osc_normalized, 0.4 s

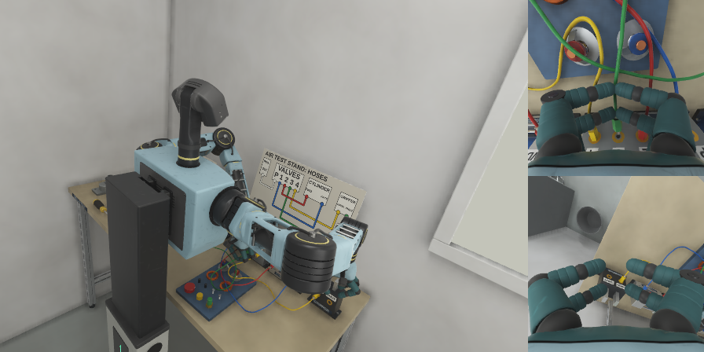R 270 -450 220, 0 0 -100, -50 87 0, 22, tips 19 -19 109, 19 19 109, -19 19 109, -19 -19 109. L 318 -27 45, 6 0 -100, 5 100 0, 0, tips 19 6 110, 19 -8 110, -19 -7 110, -19 7 109. Base. Camera -439 -681 856, 72 57 -39, 66 -73 15

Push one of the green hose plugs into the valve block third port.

[0.000, 0.000, 0.000, 0.000, 0.000, 0.000, 0.60, 0.000, 0.000, 0.000, 0.000, 0.000, 0.000, 0.000, 0.000, 0.000, 0.000, 0.000, 0.000, 0.049, 0.002, 0.003, 0.002, 0.002, -0.014, 0.99, 0.000, 0.000, 0.000, 0.000, 0.000, 0.000, 0.000, 0.000, 0.000, 0.000, 0.000, 0.000, 0.000, 0.000, 0.000]
